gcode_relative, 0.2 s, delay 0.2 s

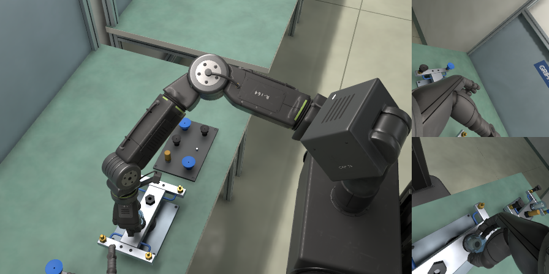R 509 -29 923, 8 -40 -91, -19 89 -40, 34, tips 12 14 104, 20 60 106, 5 61 105, -8 34 48, -18 34 43. L 501 180 1135, 63 -77 -6, -69 -60 41, 81, tips 13 10 103, 18 -89 104, 3 -89 105, -11 -90 102, -24 -88 86. Base. Camera 219 430 1942, 14 -59 -79, -97 -24 1

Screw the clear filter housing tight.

T1 G91 G1 X1.5 Y-0.6 Z0.0 A-0.1 B-0.1 C-24.2 S18.8
